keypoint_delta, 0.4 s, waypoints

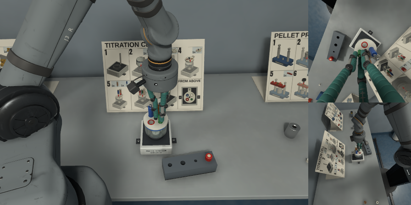R 5 536 508, 0 100 0, -97 0 23, 13. Base. Camera 702, -2 69 73, 100 3 0

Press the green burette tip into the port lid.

R500503500493499502507499498 B500500500
